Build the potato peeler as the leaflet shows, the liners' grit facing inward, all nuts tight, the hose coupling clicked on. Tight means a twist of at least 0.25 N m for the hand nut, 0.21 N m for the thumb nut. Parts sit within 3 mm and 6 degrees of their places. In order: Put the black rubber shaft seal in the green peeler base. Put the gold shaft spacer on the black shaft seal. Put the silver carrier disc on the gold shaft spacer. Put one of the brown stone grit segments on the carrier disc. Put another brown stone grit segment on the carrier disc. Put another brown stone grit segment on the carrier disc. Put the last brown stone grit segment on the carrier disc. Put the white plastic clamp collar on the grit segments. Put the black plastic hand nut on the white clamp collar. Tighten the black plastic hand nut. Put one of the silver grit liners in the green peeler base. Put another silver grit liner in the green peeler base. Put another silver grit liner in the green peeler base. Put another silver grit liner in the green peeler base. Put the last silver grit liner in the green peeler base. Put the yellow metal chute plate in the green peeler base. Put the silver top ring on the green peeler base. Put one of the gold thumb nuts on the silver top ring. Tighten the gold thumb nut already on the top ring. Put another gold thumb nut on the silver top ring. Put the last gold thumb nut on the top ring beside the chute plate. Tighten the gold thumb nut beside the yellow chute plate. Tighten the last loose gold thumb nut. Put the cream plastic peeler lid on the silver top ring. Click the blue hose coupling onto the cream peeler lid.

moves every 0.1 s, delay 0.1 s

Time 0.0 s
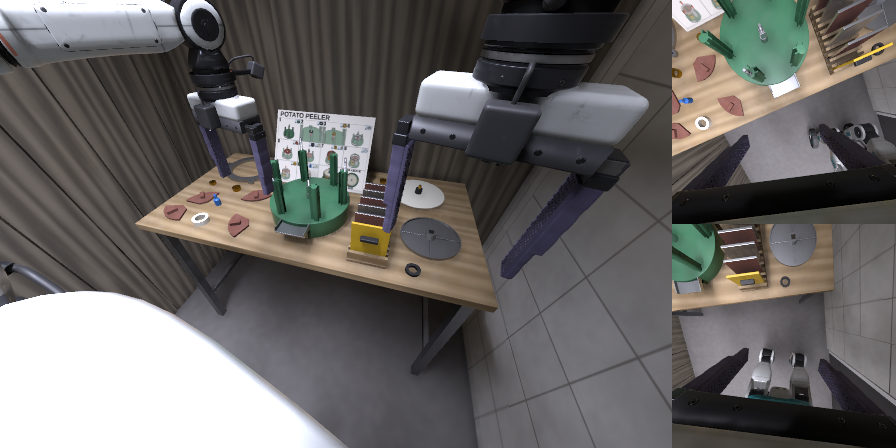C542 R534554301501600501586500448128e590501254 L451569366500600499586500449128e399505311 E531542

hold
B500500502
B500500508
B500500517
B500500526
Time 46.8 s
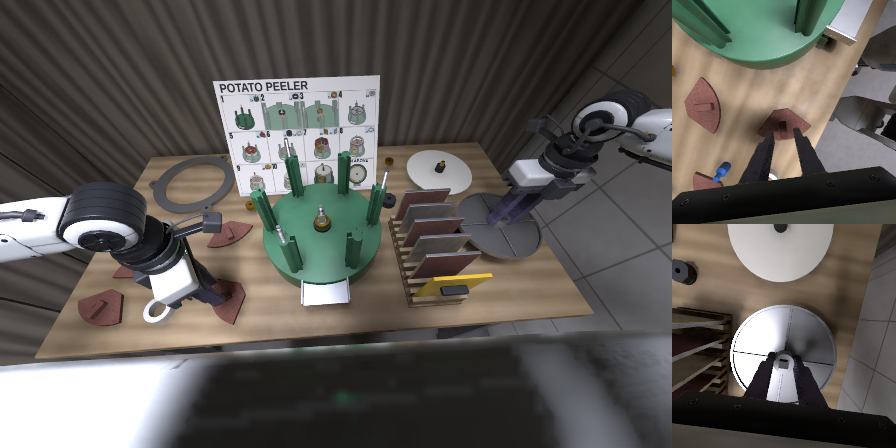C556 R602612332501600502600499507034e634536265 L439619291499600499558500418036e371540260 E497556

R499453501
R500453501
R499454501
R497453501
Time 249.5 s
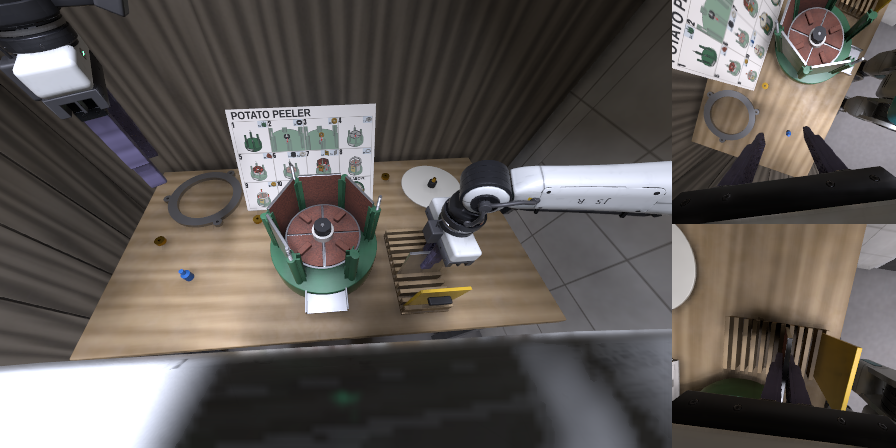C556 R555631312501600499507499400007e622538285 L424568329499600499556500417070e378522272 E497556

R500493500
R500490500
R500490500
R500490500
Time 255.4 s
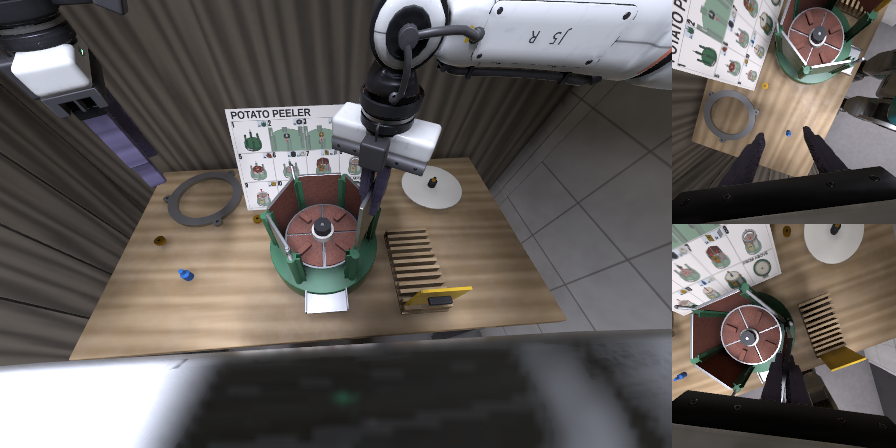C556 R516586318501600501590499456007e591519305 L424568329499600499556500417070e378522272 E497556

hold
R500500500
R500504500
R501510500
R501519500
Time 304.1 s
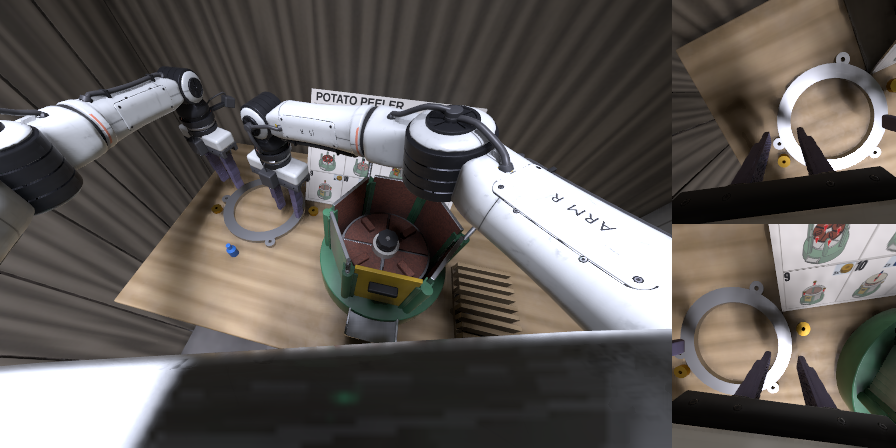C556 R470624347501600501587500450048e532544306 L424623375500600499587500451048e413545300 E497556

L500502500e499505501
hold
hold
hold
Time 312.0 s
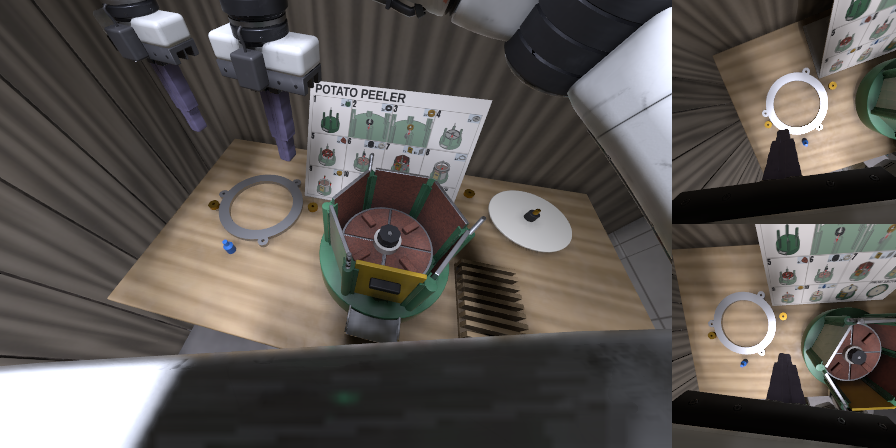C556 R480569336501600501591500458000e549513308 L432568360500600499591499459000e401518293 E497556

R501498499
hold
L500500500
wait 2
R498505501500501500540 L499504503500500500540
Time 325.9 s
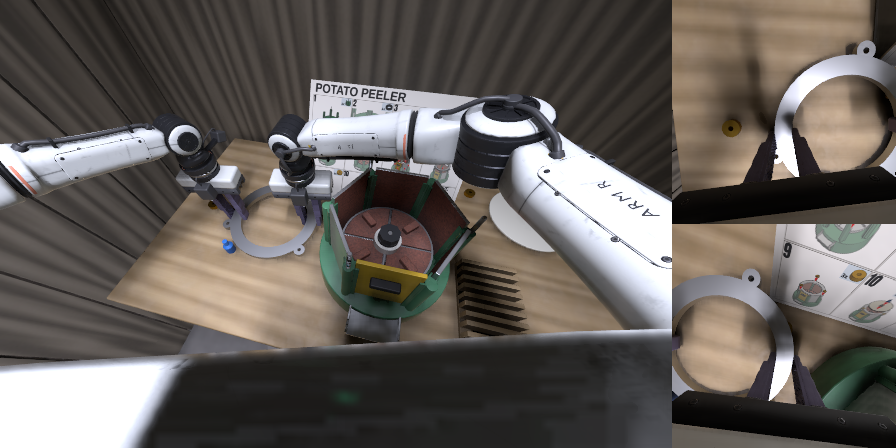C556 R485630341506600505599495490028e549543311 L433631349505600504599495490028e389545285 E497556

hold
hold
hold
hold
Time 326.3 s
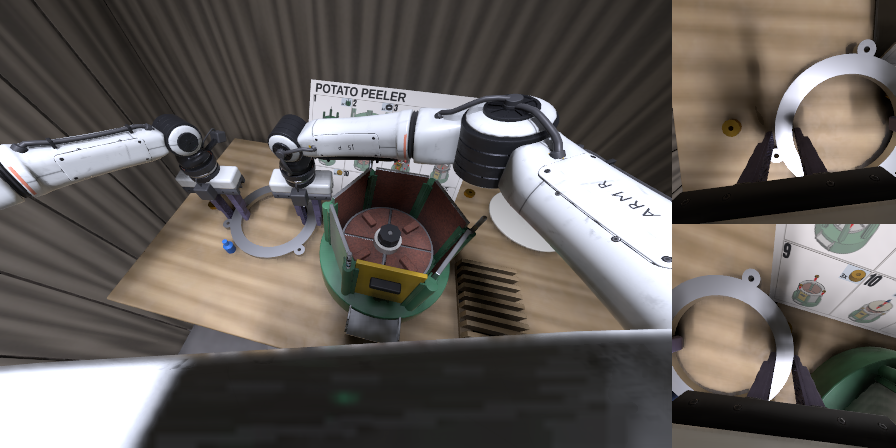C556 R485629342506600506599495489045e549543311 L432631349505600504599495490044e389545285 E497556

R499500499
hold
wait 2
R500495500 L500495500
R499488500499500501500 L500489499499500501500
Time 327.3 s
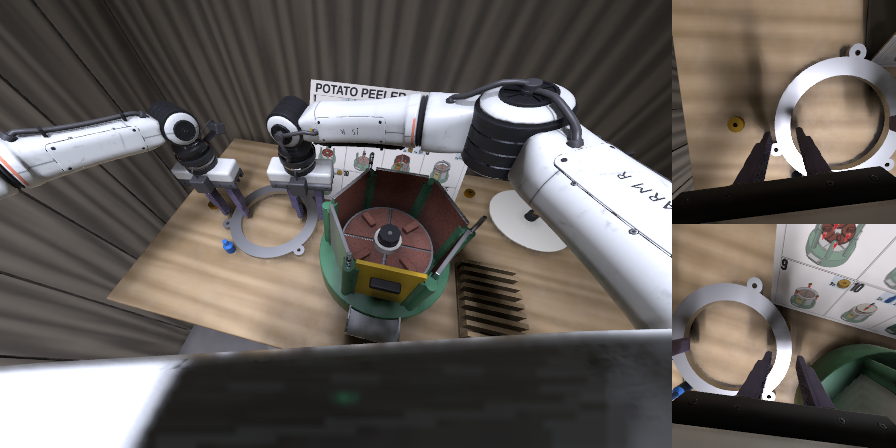C556 R485619341503600504599497489044e552537312 L432624349503600501599497489044e390541286 E497556

R499473500498501501500 L500485502499503502500
R499477500498502501500 L501489504499505501500
R498484497499504501500 L501493506499506501500
R499491495500507501500 L502498508500508501500
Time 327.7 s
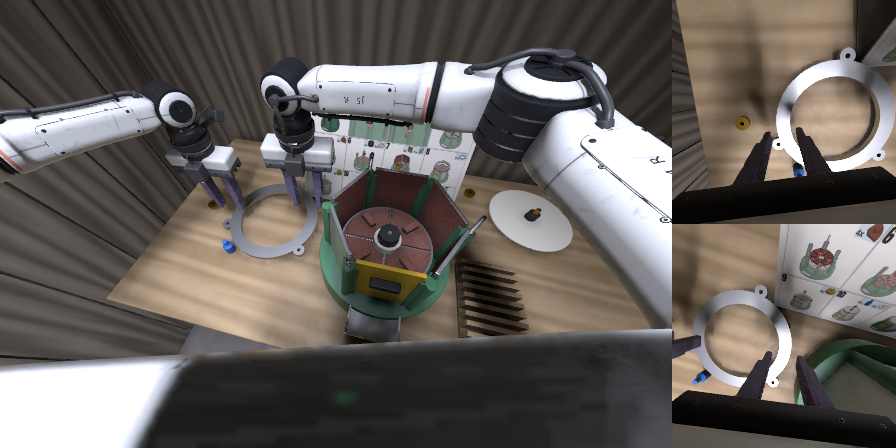C556 R484608341501600501599499487044e553533312 L433618350500600499599499483044e392539288 E497556

R498496492500509500500 L502500510500510500500
R496498491500511500500 L503501511500511500500
R495500488500514500500 L503501512500513500500e511498509
R495500486500516500500 L503500514500514500500
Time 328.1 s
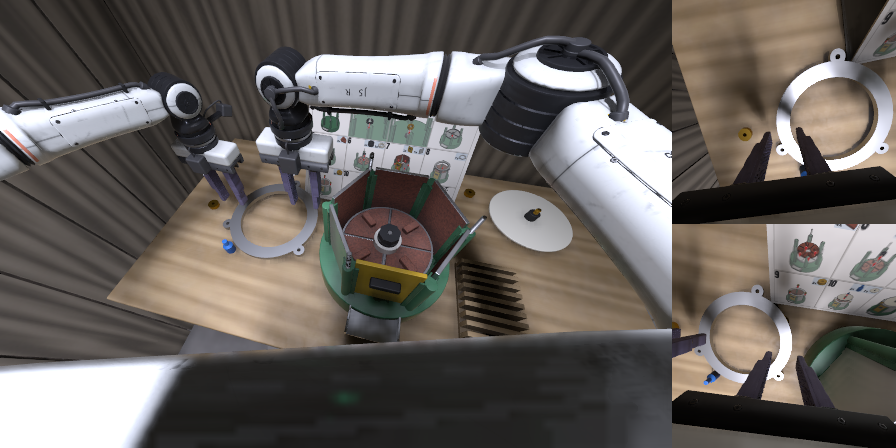C556 R483606338501600501596500472044e553532312 L434618355500600499595500468044e396539291 E497556

R495500485499517500500 L503499515500514500500
R495501484499518500500 L503500515501515500500
R494501484500518500500 L504501514501515500500
R492499485500518500500 L506500512501515500500
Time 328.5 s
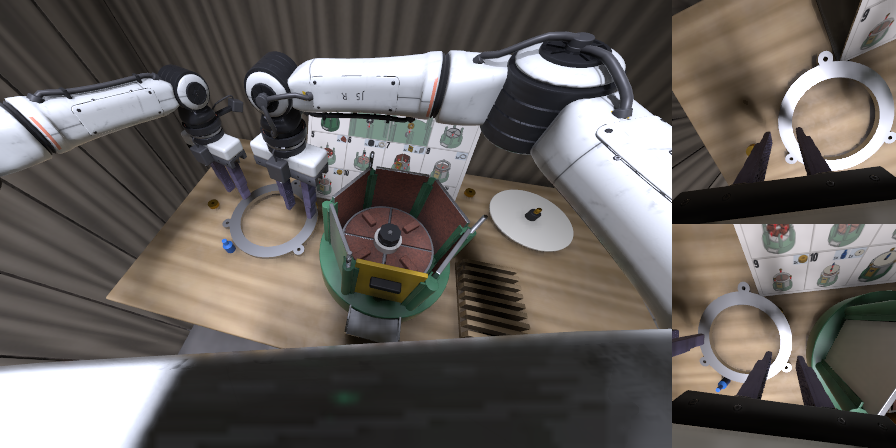C556 R480606331501600501585499448044e553531312 L435617361500600499585500447044e402539295 E497556

R491499487500518500500 L508499511500515500500
R490500488500518500500 L509500510500514501500
R488501489501518501500 L511500509501514501500
R487500490501518501500 L512500507501515500500
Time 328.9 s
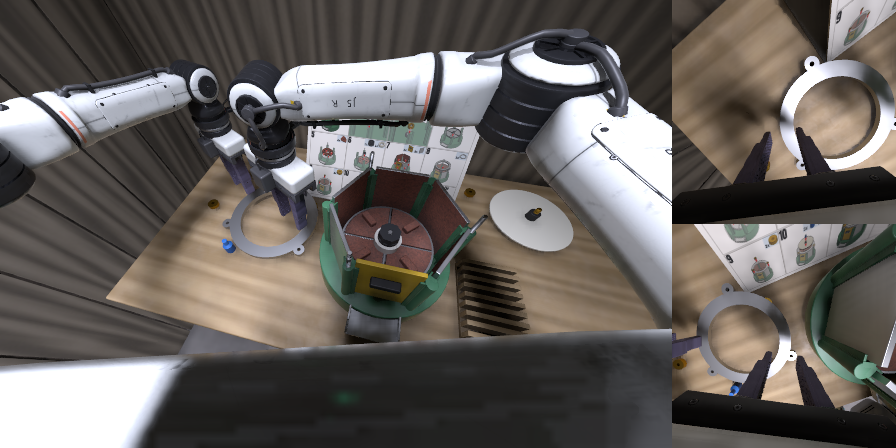C556 R476606326501600501567500426044e549530311 L439617366499600499571500430044e408540298 E497556

R488500492500517500500 L512500506501515500500
R489500493500515500500 L512500506501514500500
R490500493501512501500 L512500506501512500500e511497505
R492500494501510501500 L510500506501511501500
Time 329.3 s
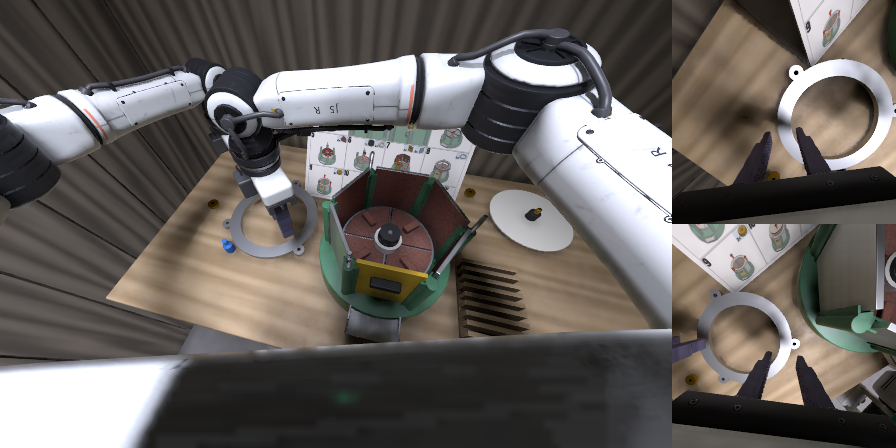C556 R470606322501600502547501412044e545530310 L445617368499600500554501416044e412540300 E497556

R493506495500509501500 L508500505501510501500
R495513497500508500500 L506501503500508500500
R497519499 L506503503500506500500
R499522500500501500500 L505507502500505500500
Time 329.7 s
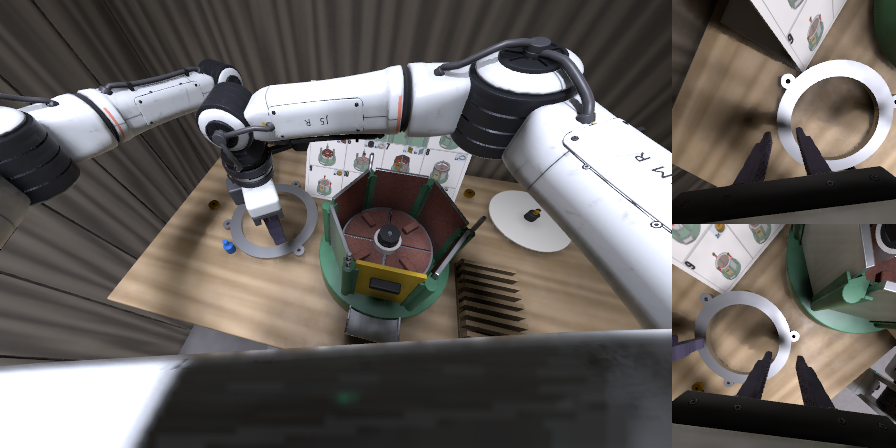C556 R468611320501600502536501407044e543533310 L448618370499600501542501409044e416541302 E497556

R501527501 L504511502500505500500
R501530501 L503513502501503500500
R500527500 L502514500
R500521499 L501514499500501500500
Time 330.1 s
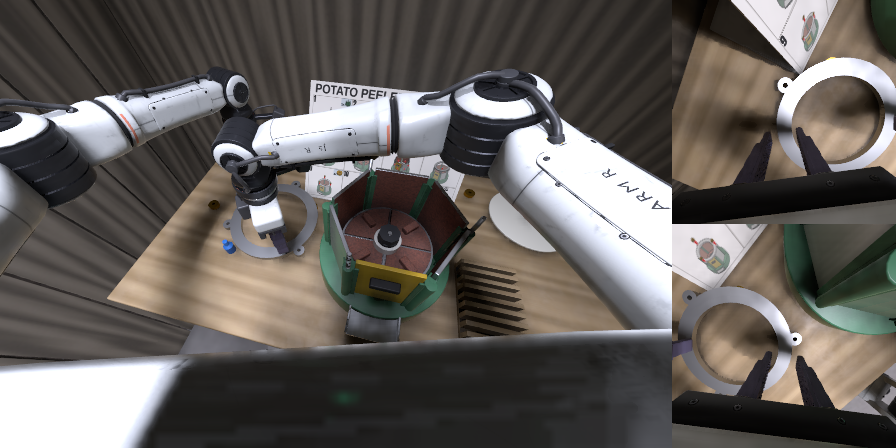C556 R468623321501600502536501407044e542539310 L450623371499600501536502407044e418544302 E497556

R500515499 L500511500
R500510500 L500508500
L500504500
R500501500
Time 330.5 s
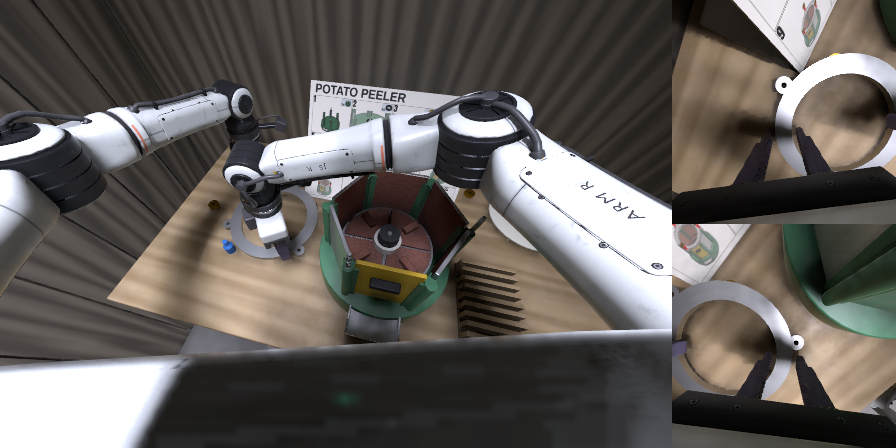C556 R468629321501600502536501407044e541542309 L450628371499600501536502407044e419546302 E497556

hold
hold
R499503500 L500502500
R499506500 L500505500
R499508500 L500507500
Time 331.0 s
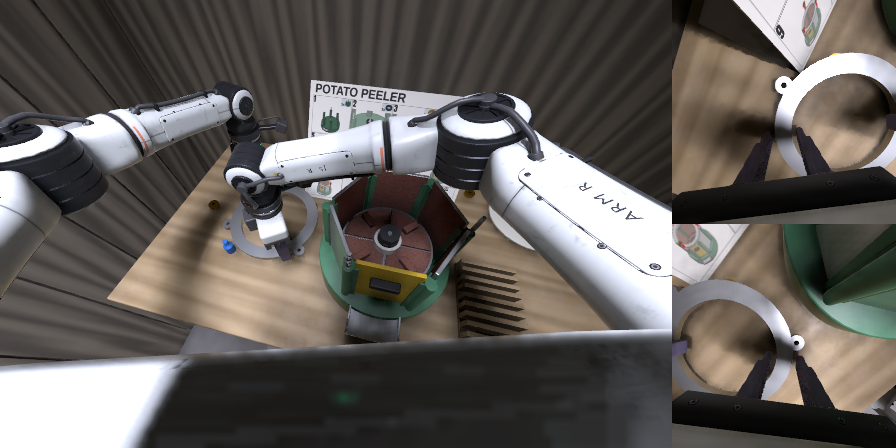C556 R468630321501600502536501407044e541543309 L450628371499600501536502407044e419547302 E497556

R499509500 L500507500
R499509499 L500506500
R499507500 L500505500
hold
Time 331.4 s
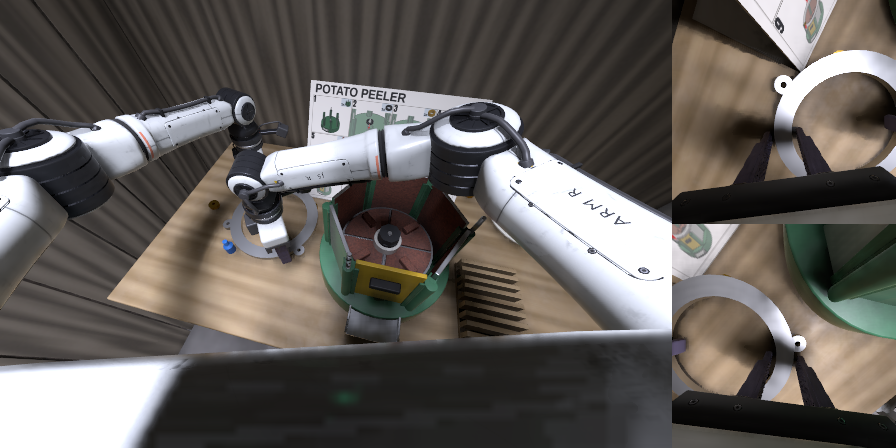C556 R467633320501600502536501407045e540545309 L450631371499600501536502407044e420548302 E497556

hold
L499501501
hold
L500500500
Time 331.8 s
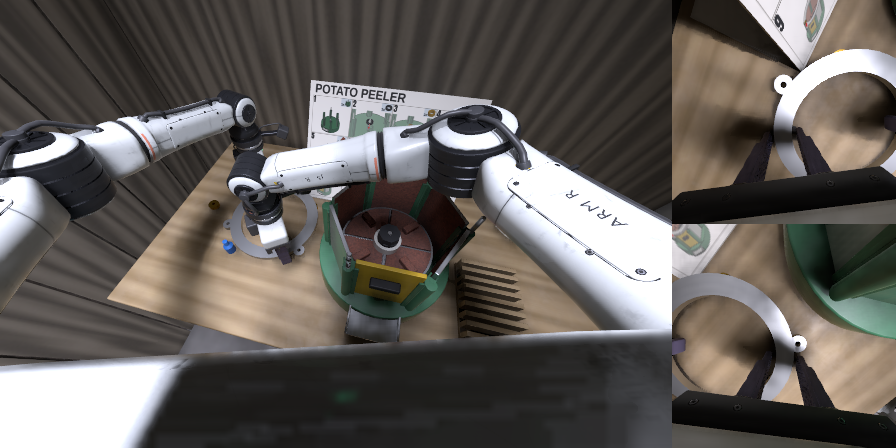C556 R467633320501600501536501407045e540545309 L450632371498600501536502407044e420548302 E497556

hold
R499502501501500501460 L500500500500500500460
R499502501501500501460 L500500500500500500460
R500502501500501500460 L500500500500500500460
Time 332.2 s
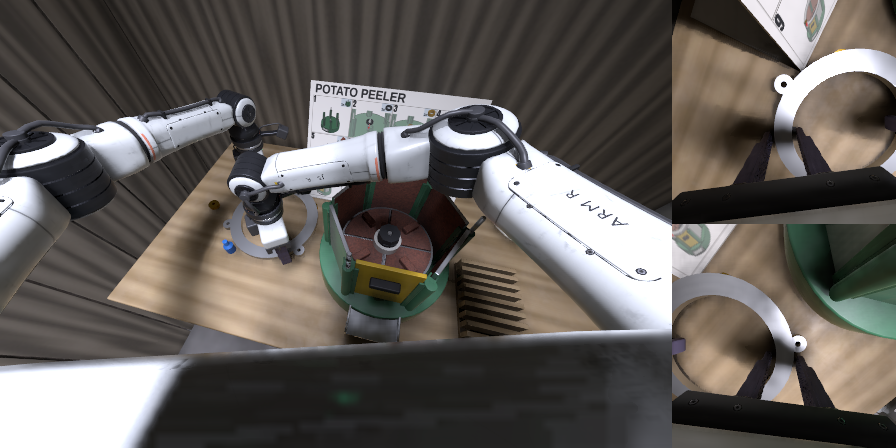C556 R467633320501600501536501407038e540545309 L450632371499600501536502407044e420548302 E497556

R499502502501501500462
L499500500500500500471
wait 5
R499499501 L499498501
R499496501 L500495501
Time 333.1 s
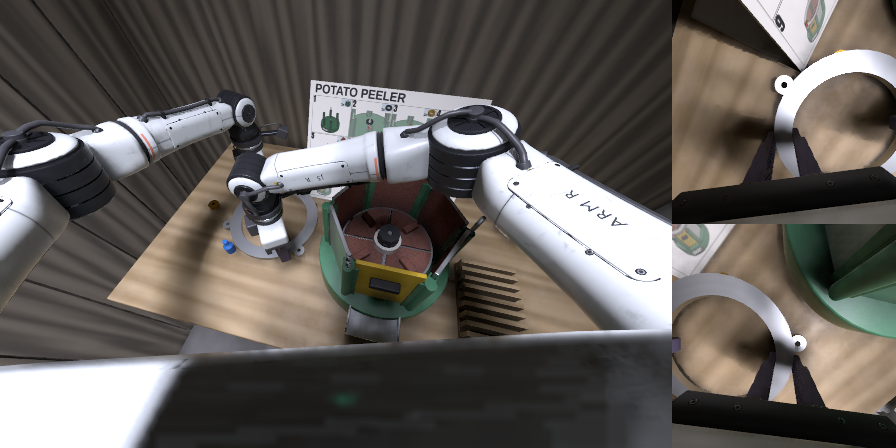C556 R467633320501600501536501407029e540545309 L450632371499600501536502407029e420548302 E497556

R499492501 L500492501
R501489501 L501490500
R501489501 L501490500
R501490500 L500491499
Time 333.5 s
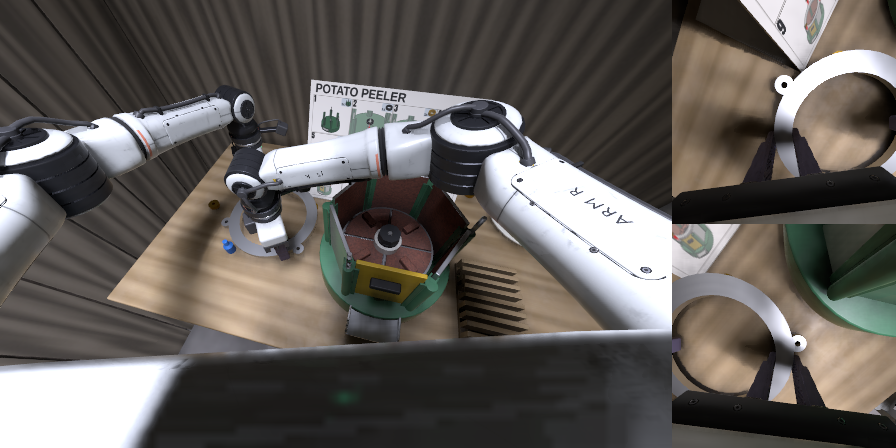C556 R467630320501600502535501407029e541543309 L450629371499600501536502407029e419547302 E497556

R500490500 L500490499
R500487500500500501500 L499488499500500501500
R501486499 L500487499499500501500
R501486499499500501500 L501487500
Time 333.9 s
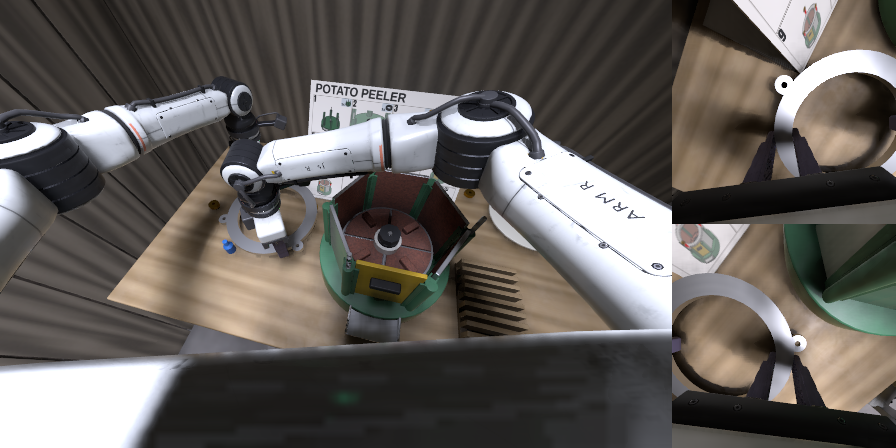C556 R467625320500600501536501407029e542540310 L450624371498600501537501407029e419544302 E497556

R500486499 L500487499499501501500e502490502
R500486500499501501500 L501486500
R501486500 L501486499499501501500
R501486499499500501500 L501487499
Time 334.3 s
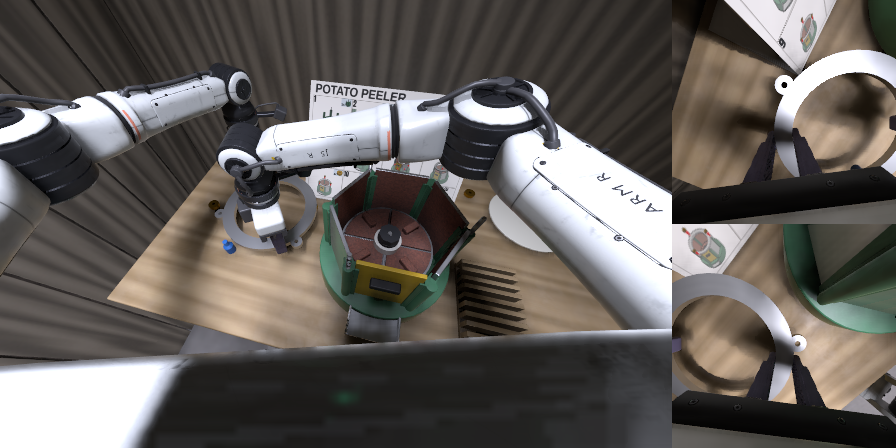C556 R467620320499600500535501407029e543538310 L450619370497600499536501407029e420541303 E497556

R500486499 L500487499
R500486499499500501500 L500487499500501501500
R500487499 L500488499
R501488500 L500489500500501501500
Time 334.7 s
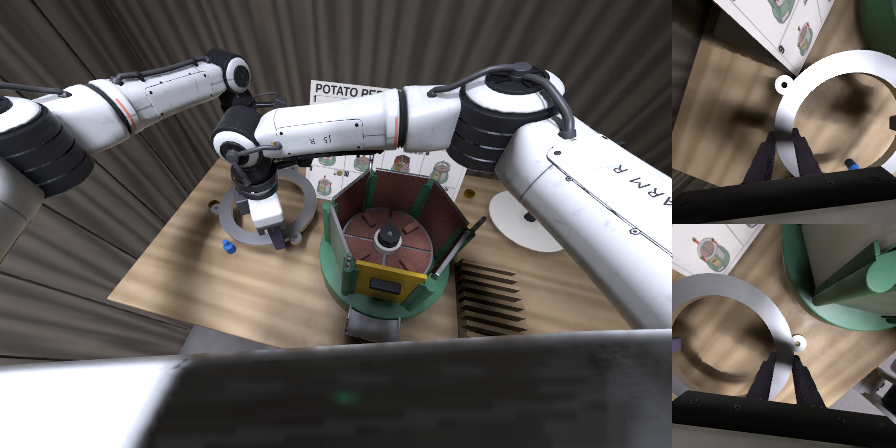C556 R467615320498600499536500407029e545535310 L450614370495600498536500407029e420539303 E497556

R501489500499500501500 L500489499
R500490500 L500490499500501501500
R500492500 L500492499
R500493500 L500493500499501500500
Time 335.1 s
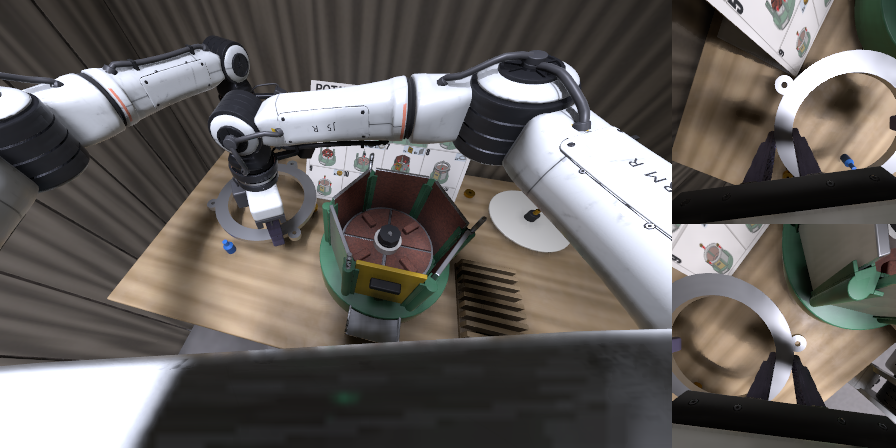C556 R467610319497600498536500407029e546533311 L450610370494600498536500407029e420537303 E497556

R500493499499500501500 L500494500
R501494499 L501494500500501501500
R501495499 L501495499
R500496500 L500496499
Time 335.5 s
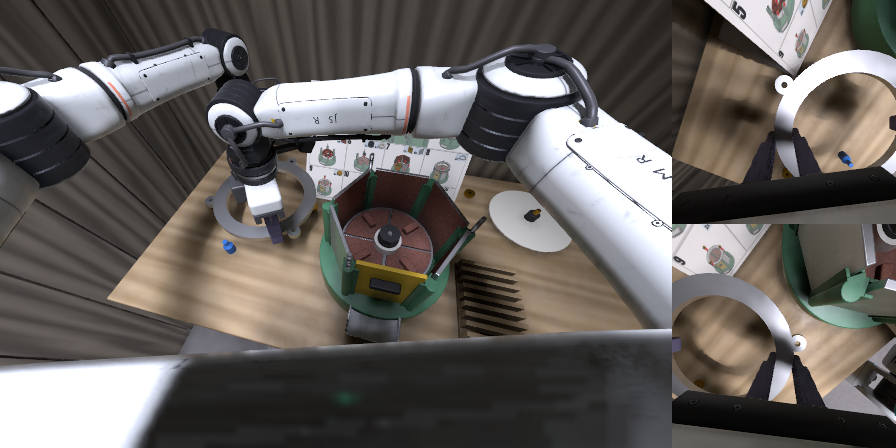C556 R467608319496600498535499406029e546532311 L451608370494600497536499407029e421536303 E497556

R500497500
L500498500500501500500
R500498500
hold
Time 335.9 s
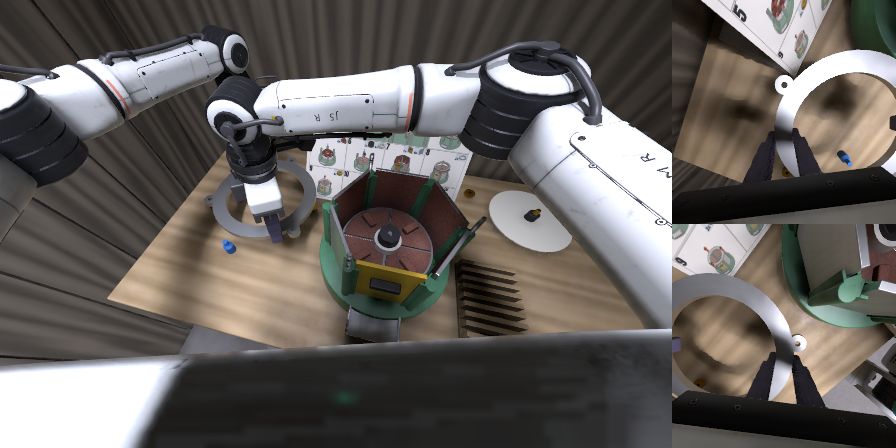C556 R467607319496600497536499407029e546532311 L451607370494600497536499407029e421536303 E497556

hold
R500497500 L500497500
R500494500 L501494499
R501491500 L501492499
R501490500 L500491498
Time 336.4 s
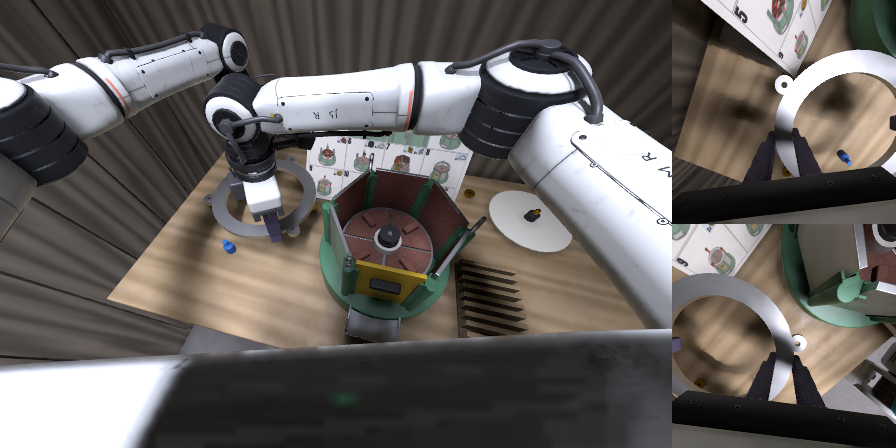C556 R467606319496600497535499406029e546531311 L451606370494600497536499407029e421535303 E497556

R501490500 L500490499500500500500
R501489500 L500489499
R501487500 L500486499
R502485499 L500485499
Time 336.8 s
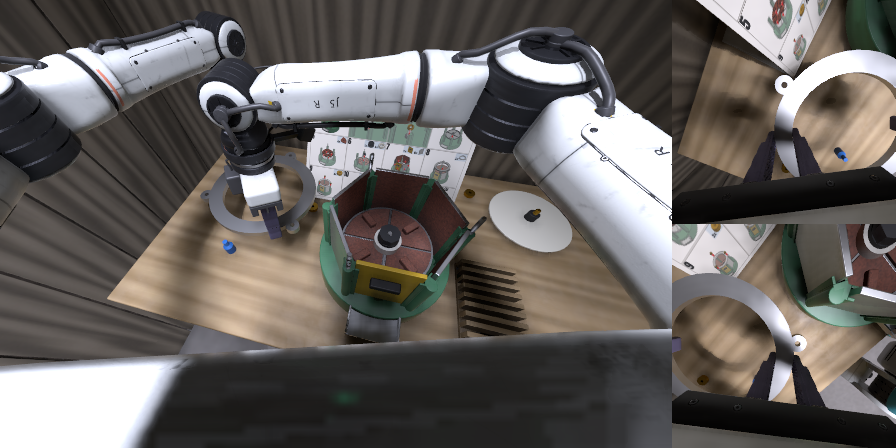C556 R468602319496600497536499407029e547529311 L451602369494600497536499407029e420533303 E497556

R501484499500500500500 L500484499
R501484500 L500484500500500500500
R501484500 L500483500e501490500
R501484499500500500500 L500483500e502489500
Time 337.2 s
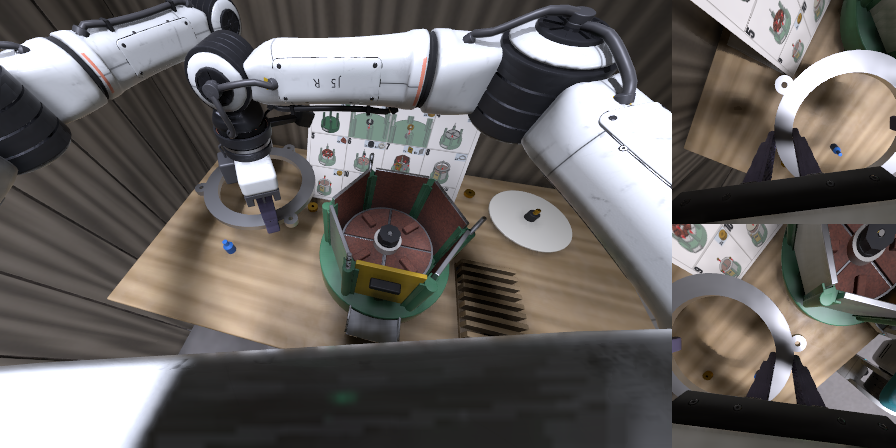C556 R468595319496600497536499407029e547526310 L451595369494600497537499407029e421529303 E497556

R501484499 L500483499e501490499
R501484499500499500500 L500483499e501491499
R501483499 L500483499500500500500
R501484499 L501484499
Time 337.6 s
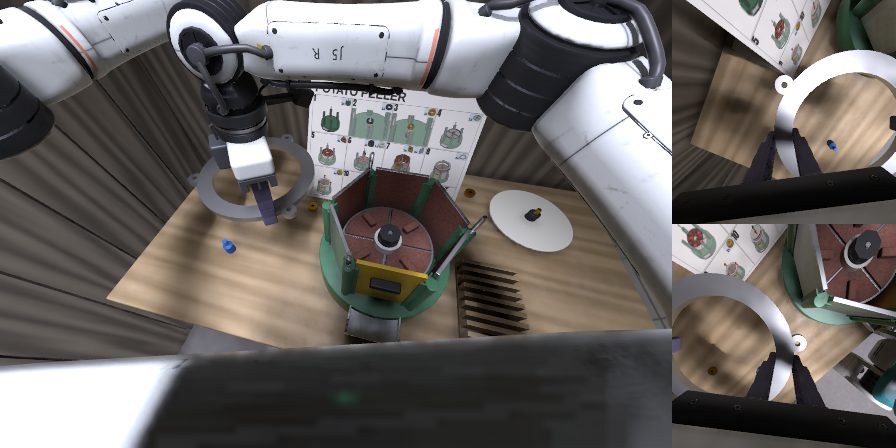C556 R468588319496600497537499407029e548522310 L451588369494600497538499407029e421525303 E497556

R501484499 L501485499
R501484500 L501484499
R501484500 L500484499
R501485499 L500485499
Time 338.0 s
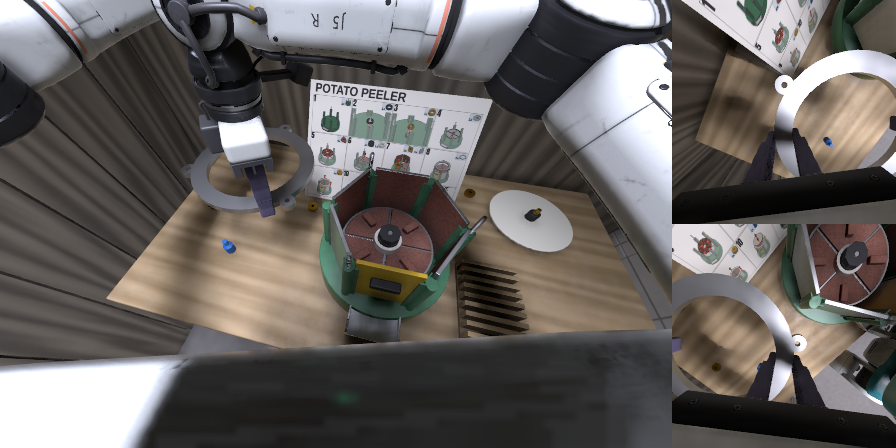C556 R469581319496600497537499407029e548519309 L451581369494600497538499407029e422522302 E497556

R501486500 L500486499500500500500
R501487500 L500487499
R501488499500499500500 L500487499
R502488499 L500488499
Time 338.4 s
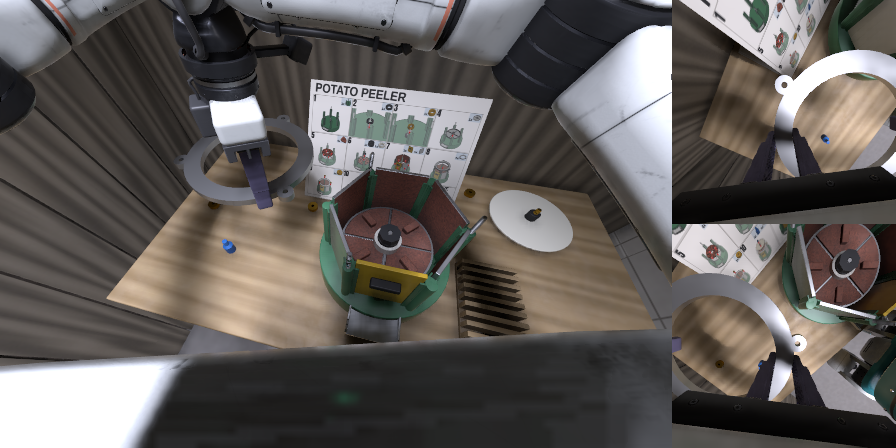C556 R469576318496600497538499407029e548516309 L451576368494600496538499408029e423520302 E497556

R502488499 L501488499
R502489499 L501488499500500500500
R504490499501499500500 L502489498
R506491498 L503490497500499500500
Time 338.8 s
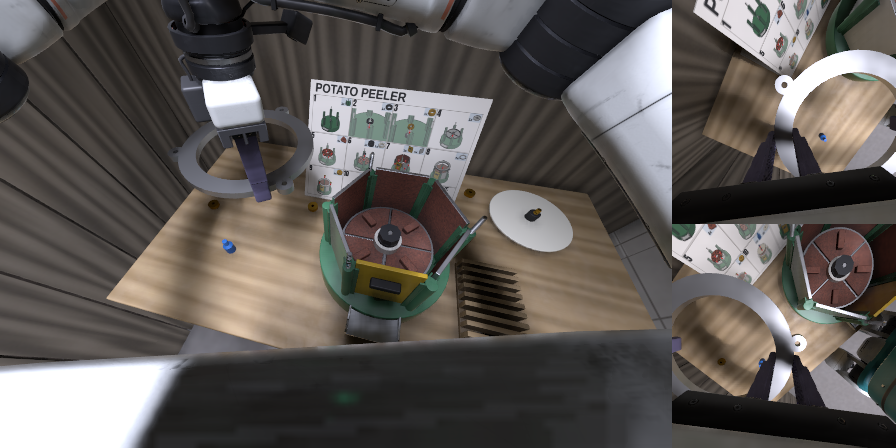C556 R470571318496600497538499408029e548514308 L451571368494600497539499408029e424518302 E497556

R508492497500498500500 L504492495500499500500
R509493497500498500500 L505494495500499500500
R510495497500498500500 L506495495500499500500
R511496496500498500500 L507496495500499500500
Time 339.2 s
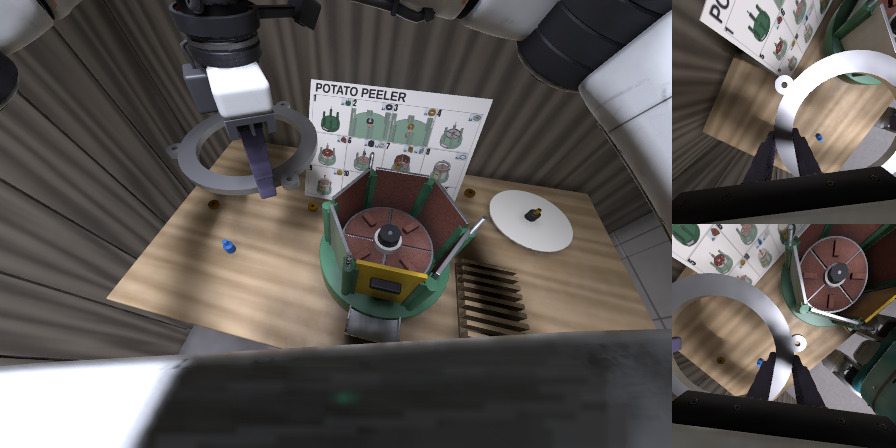C556 R473568317496600497541499409029e552513308 L453568366494600496542499409029e424517302 E497556

R511498496500498500500 L507497494500499500500
R511499496500498500500 L507498494500498500500
R511499497500498500500 L506498495
R510499497500498500500 L506498495500499500500e499496499
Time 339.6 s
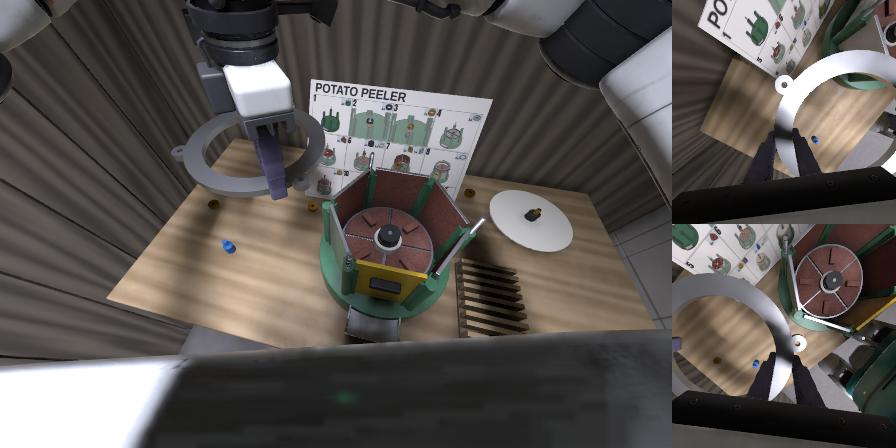C556 R478568315496600497544500410029e557513309 L457568364494600496545500411029e423516302 E497556

R508499497 L505499495500499500500e499496499
R507498497499499500500 L505499496
R507498498499499500500 L504499496500499500500
R506498499500499500500 L504499497
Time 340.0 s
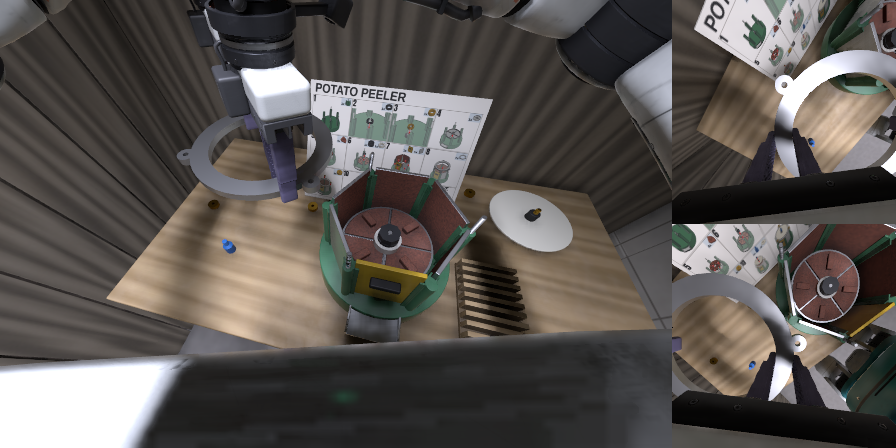C556 R481568314496600497546499411029e560513309 L459568362494600496547499412029e423515301 E497556

R505499499500499500500 L503499497
R503499499 L503500498500500500500
R502499499
hold
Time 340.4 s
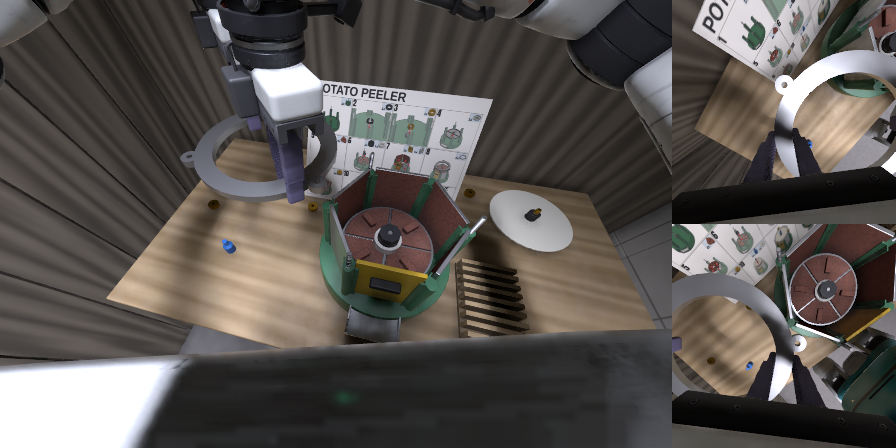C556 R483568314496600497548499412029e562513309 L460568362494600496548499412029e423516301 E497556

R500498500
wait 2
R503498499500499500500 L502499498
R506498498 L504499497501499500500
R508498498500498500500 L506499496
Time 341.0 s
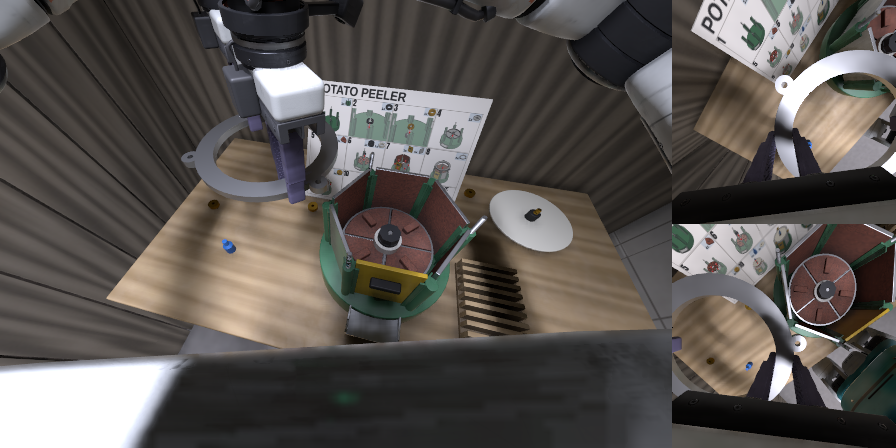C556 R484568313496600497548499412029e563513309 L461568361494600496549499413029e423516301 E497556

R509498498500498500500 L506499496500499500500
R510498498500498500500e511497499 L507499495500498500500
R512498497501497500500 L508499494500498500500
R514498496501497500500 L509498493501498500500
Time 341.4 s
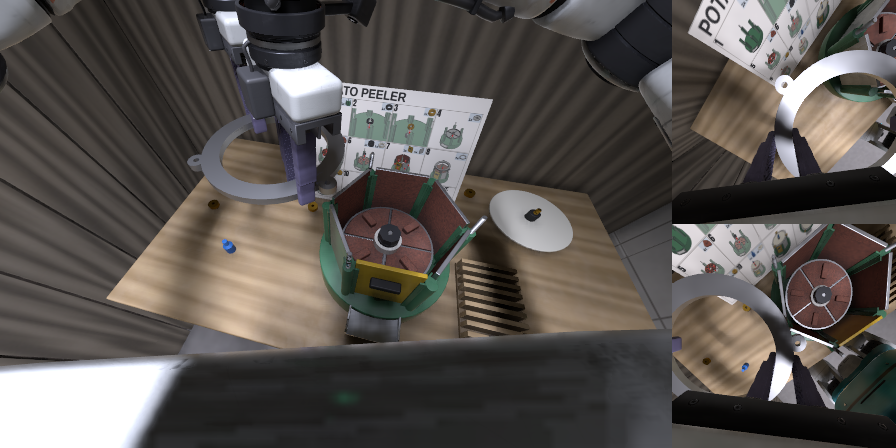C556 R488568313496600496551499414029e567513309 L463568359494600495552499414029e423516301 E497556

R515498496500496500500 L509498492500497500500
R516498496500496500500 L510499492500497500500
R517499496500496500500 L511499491500497500500
R518499495500496500500 L511499491500497500500
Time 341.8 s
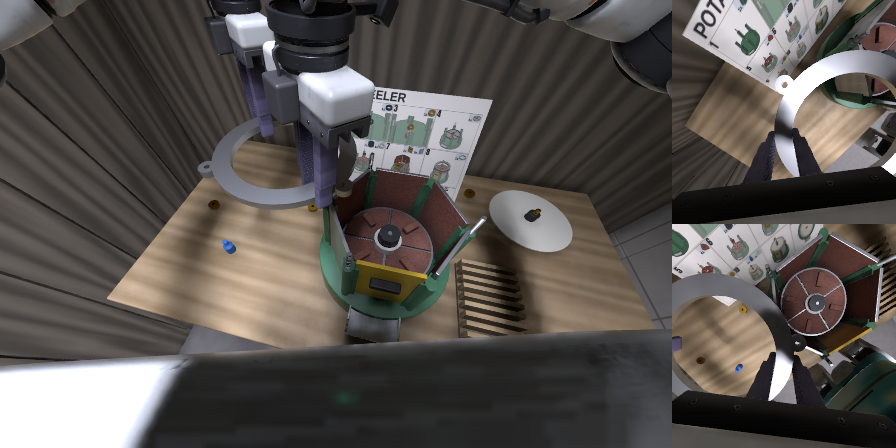C556 R495568311497600497556499417029e574514309 L468568356494600495556499417029e423515301 E497556

R518499495500496500500 L511499491500497500500
R517499496500496500500 L511499491500497500500
R517499496500496500500 L510499491500497500500
R517499496500497500500 L511498491500497499500
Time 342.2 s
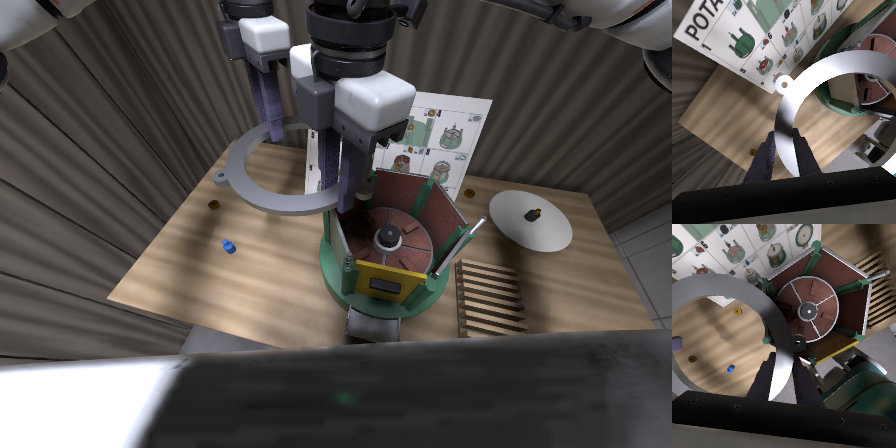C556 R503568309497600496561499421029e581515307 L472568352494600495562499421029e424515301 E497556

R517500495500497500500 L511498491500497499500
R517499495500497500500 L512498491500497500500
R518498496500496500500 L512498491500497500500
R517498496500496499500 L512499491500497500500e503496500
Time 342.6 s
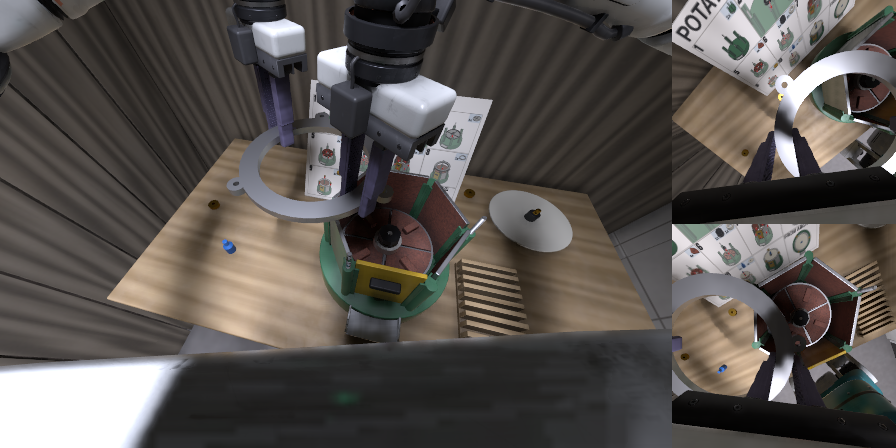C556 R511568307496600497566500425029e589517305 L478568348495600495567499425029e425515302 E497556

R516498496500496499500 L512499491500497500500e503496500
R515498496500496500500 L511499490500497500500e504497500
R515499496499496500500 L512499490500497500500
R516498497500496500500 L512498490500497500500
